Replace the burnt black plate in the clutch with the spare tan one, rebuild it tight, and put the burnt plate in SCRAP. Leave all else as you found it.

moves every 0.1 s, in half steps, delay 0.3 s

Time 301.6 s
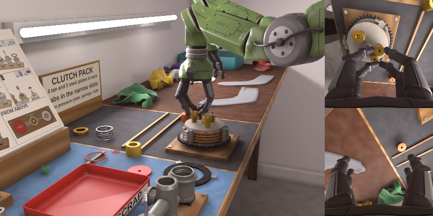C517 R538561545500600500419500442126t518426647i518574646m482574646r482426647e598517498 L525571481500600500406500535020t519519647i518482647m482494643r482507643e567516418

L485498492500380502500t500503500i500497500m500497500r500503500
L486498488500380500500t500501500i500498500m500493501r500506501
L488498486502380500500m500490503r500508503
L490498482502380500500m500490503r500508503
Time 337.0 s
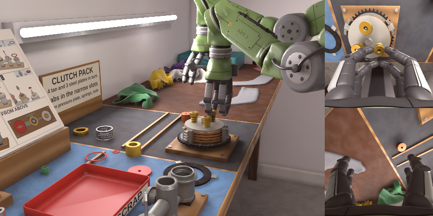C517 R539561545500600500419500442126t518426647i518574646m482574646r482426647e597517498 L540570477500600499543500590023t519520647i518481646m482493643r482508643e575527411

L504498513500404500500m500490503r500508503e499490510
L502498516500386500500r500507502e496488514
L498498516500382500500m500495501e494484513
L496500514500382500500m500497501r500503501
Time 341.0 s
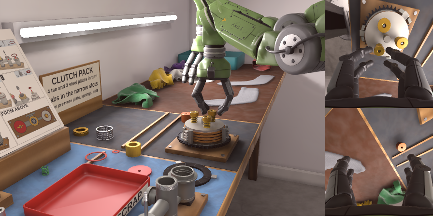C517 R539561545500600500419500442126t518426647i518574646m482574646r482426647e597517498 L537570483500600500401500517028t519522646i518478646m482479646r482521646e572519415

L499500496500466500500t500496500i500499500m500503500r500497500
Lt500496499i500507498m500505498r500495498
Lt500490496i500516494m500513494r500487494
Lt500485493i500524489m500520490r500480490
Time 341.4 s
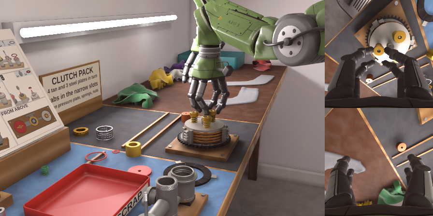C517 R538561545500600500419500442126t518426647i518574646m482574646r482426647e597517498 L534570482500600500414500448021t519519647i518481647m482484646r482517646e571515416

Li500523490r500484493
L502498498502514500500t500483494i500524490m500512495r500488495
L508498501502556500500t500484493i500523490
L516498502500596500500
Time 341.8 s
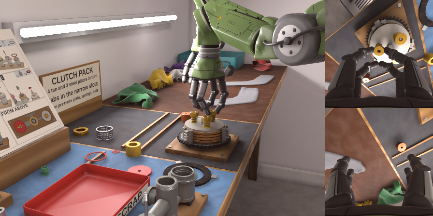C517 R538561545500600500419500442126t518426647i518574646m482574646r482426647e597517498 L534571482500600500417500444018t519517646i518483646m482494642r482506642e571515415

L520498501500614500500
L521498497500618500500
L519498493500618500500
L518498488500618500500
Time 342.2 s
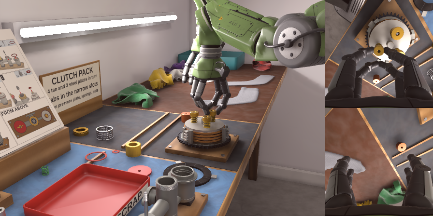C517 R539561545500600500419500442126t518426647i518574646m482574646r482426647e597517498 L535571483500600500403500477018t519517646i518483646m482495643r482506643e572517415

L516498486500618500500
L512498484500618500500
L509498481500618500500
L507498479500618500500
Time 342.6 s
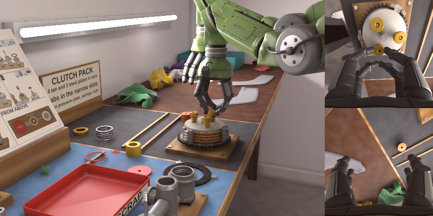C517 R538561545500600500419500442126t518426647i518574646m482574646r482426647e598517498 L539571482500600500418500558018t519517646i518483646m482495643r482506643e573520414

L503498478500618500500
L499498482500606500500t500489496i500515494m500508496r500492496
L498498488500568500500t500497499i500504499m500502499r500498499
L501498494500518500500t500501500i500499500m500499500r500501500
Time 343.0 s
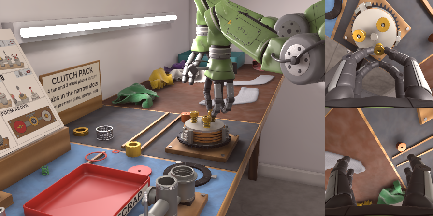C517 R538561545500600500419500442126t518426647i518574646m482574646r482426647e597517498 L541571479500600500490500599018t519517646i518484646m482495643r482506643e575524412

L503500505500454500500t500501500i500499500m500499500r500501500
L504500513500406500500t500501500i500498500m500498500r500502500
L502498514500386500500t500502500i500498500m500498500r500502500
L498498516500382500500t500503499i500497499m500497500r500503500
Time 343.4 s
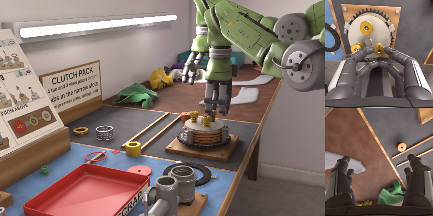C517 R539561545500600500419500442126t518426647i518574646m482574646r482426647e597517498 L540570477500600500538500592020t519519647i518483647m482493643r482507643e575527410

L496500516500382500500m500496500r500504500
L492498513500382500500t499500500i500498500m500491502r500509502
L488498510500382500500m500490503r500509503
L487498506500382500500m500492503r500508503
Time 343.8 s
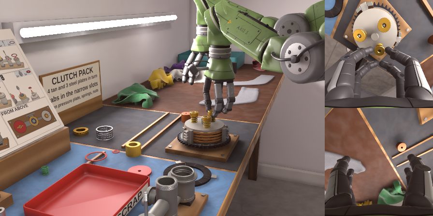C517 R538561545500600500419500442126t518426647i518574646m482574646r482426647e597517498 L540571480500600500466500594026t519521646i518480646m482491643r482509643e574523412

L484498502500384502500m500495501
L484498500500382502500t500497500i500503500m500502501r500498501
L484500498500382500500t500496500i500505500m500504500r500496500
L487500494502394500500t500496500r500495500
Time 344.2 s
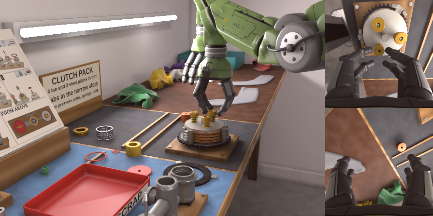C517 R538561545500600500419500442126t518426647i518574646m482574646r482426647e597517498 L538571483501600499407501537028t518522646i518478646m482481646r482518646e573518415

L491498493502430500500t500495500i500505500m500504500
L499498496500482500500t500498499i500503499m500502499r500498499
L508498501500546500500t500493497i500512496m500510496r500490496
L516500502500594500500t500487494i500520491m500517492r500482492
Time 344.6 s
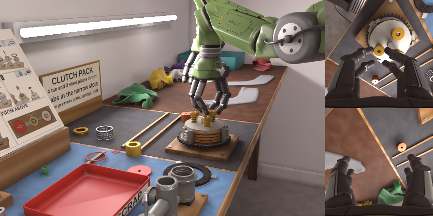C517 R538561545500600500419500442126t518426647i518574646m482574646r482426647e597517498 L534571483501600500410500457022t518519647i518481647m482483646r482516646e571514415

L518498501500614500500t500485493i500523489m500519491r500481491
L518498499500618500500t500484494i500523490r500487494
L519498493502618500500m500512495
L518498488502618500500
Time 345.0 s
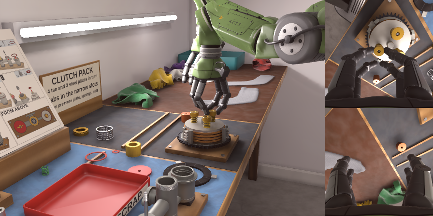C517 R538561545500600500419500442126t518426647i518574646m482574646r482426647e597517498 L535571483501600500403501477018t518517646i518483646m482493643r482507643e572515415

L516498486500618500500
L514498484500618500500
L511498481500618500500
L507498481500618500500
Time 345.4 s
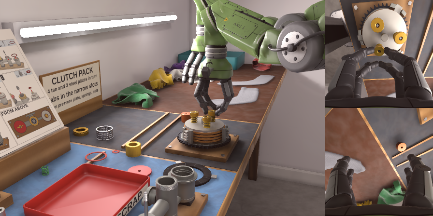C517 R538561545500600500419500442126t518426647i518574646m482574646r482426647e597517498 L539571482500600500418500558017t518517646i518484646m482494643r482505642e573519414

L503498480500618500500
L501498482500606500500t500489496i500514495m500508497r500492497
L500498486500570500500t500498499i500504499m500502499r500498499
L501498492500532500500t500501500i500499500m500499500r500501500
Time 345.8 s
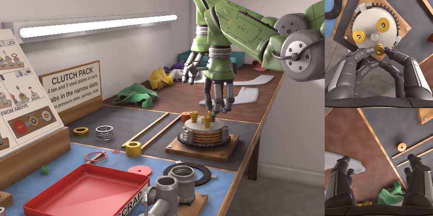C517 R538561545500600500419500442126t518426647i518574646m482574646r482426647e597517498 L541571479500600500490500599017t518517646i518484646m482494643r482505643e575523411

L501500496500510500500t500501500m500499500r500501500
Lt500502500i500498500m500498500r500502500
Lt500502500i500498500m500498500r500502500
Lt500504500i500496500m500497500r500503500
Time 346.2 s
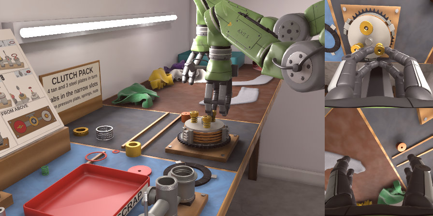C517 R538561545500600500419500442126t518426647i518574646m482574646r482426647e598517498 L540571477500600500542500591020t519519647i518483646m482493643r482507643e575527410

L502498498500496502500t500502500i500498500m500492501r500508501
L503498505500462502500m500490502r500510502
L505498511500418500500t500499500m500491503r500509503
L502500514500390500500i500499500m500494502r500506502
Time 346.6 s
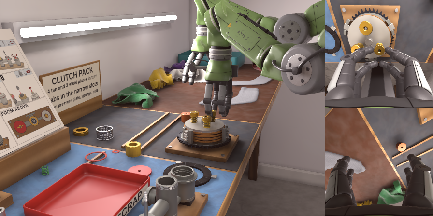C517 R539561545500600500419500442126t518426647i518574646m482574646r482426647e597517498 L540571477500600500543500590026t519521647i518480647m482491643r482509643e575528410

L500500516500382500500m500496501r500504501e494486513
L496498516500382500500
L494498513500382500500
L490498511502382500500
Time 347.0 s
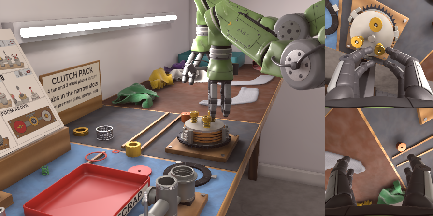C517 R539561545500600500419500442126t518426647i518574646m482574646r482426647e597517498 L541571479500600499495500600027t519522647i518479647m482481646r482519646e574526412

L487498508502384500500
L485498504500384500500
L484498502500382500500t500498500i500502500m500501500r500499500
L484500498500382500500t500495500i500505500m500504500r500496500
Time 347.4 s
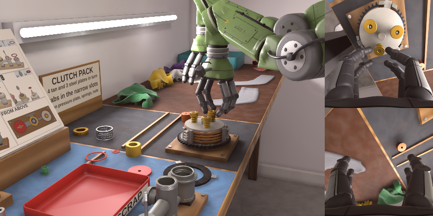C517 R538561545500600500419500442126t518426647i518574646m482574646r482426647e597517498 L539571482500600500422500562028t519522647i518478647m482479646r482521646e573522414

L485500494500386500500t500495500
L489498494500414500500t500495500i500505500m500504500r500496500
L495498495500456502500t500500499i500501500m500504501r500496501
L504498499500520502500t500493497i500510496m500508497r500492497
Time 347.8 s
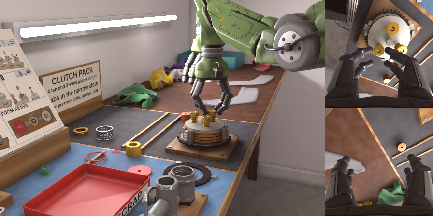C517 R538561545500600500419500442126t518426647i518574646m482574646r482426647e597517498 L536571483501600500401501483024t519520647i518480647m482480646r482520646e572518416

L514498502500578500500t500484493i500522490m500519491r500481491
L518498503500610500500t500477489i500532483m500527485r500473485
L520498499500618500500t500477489
L519498495500620500500i500532484m500518491r500482491
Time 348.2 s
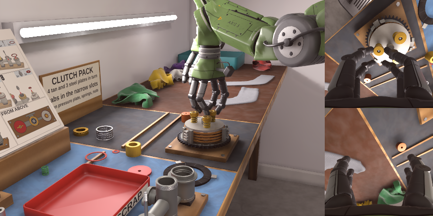C517 R538561545500600500419500442126t518426647i518574646m482574646r482426647e597517498 L534571482500600500412500453020t519518647i518482647m482485646r482515646e571516415

L520498491500618500500
L518498488500618500500
L514498484500618498500
L511498481500618498500t500478490i500530485m500516491r500484491
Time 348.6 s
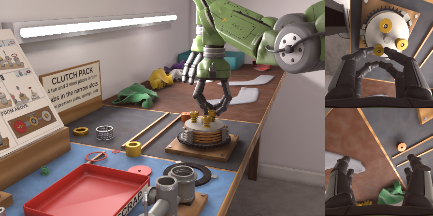C517 R538561545500600500419500442126t518426647i518574646m482574646r482426647e597517498 L538571483500600499405500532017t519516646i518483646m482495641r482505641e573519415

L509498481500618500500
L505498479500618502500t500479491i500528486m500515492r500485492
L501498478500614500500t499482493i500525489m500513494r500487494
L498498484500584500500t500492497i500511496m500505497r500494497
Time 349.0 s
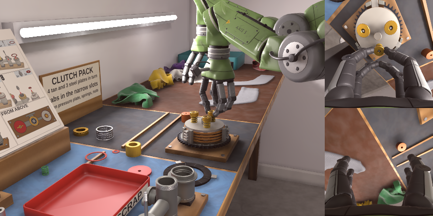C517 R538561545500600500419500442126t518426647i518574646m482574646r482426647e598517498 L540571480500600500461500592017t519516646i518484646m482495642r482505642e574523413

L499498490500544500500t500500499i500499500m500500499r500500499
L502498500500482500500t500501500i500499500m500499500r500501500
L505498509500428500500t500501500i500498500m500499500r500502500
L504500513500398500500t500501500i500498500m500498500r500502500
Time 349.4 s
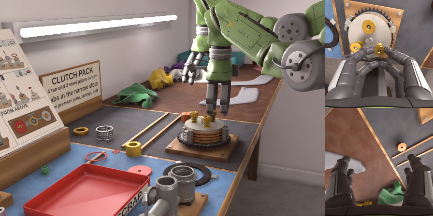C517 R538561545500600500419500442126t518426647i518574646m482574646r482426647e597517498 L540571477500600500535500594018t519517647i518483646m482494642r482506642e575527410

L500500514500392500500t500503499i500497499m500497500r500503500
L496500514500392500500i500497499
L494498513500392500500i500499500m500496501r500504501
L492498511500392500500t499500500m500492502r500508502
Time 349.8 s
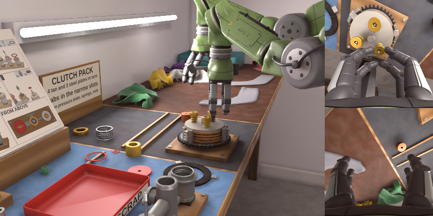C517 R539561545500600500419500442126t518426647i518574646m482574646r482426647e597517498 L541571479500600500499500600024t519520647i518480647m482492642r482508642e575525411

L491498509500392500500t499500501i500500501m500494504r500506504
L487498506500392500500t500497500i500504500m500498503r500502503
L485498504500394500500t500496500
L490498501500422500500t500495500i500505500
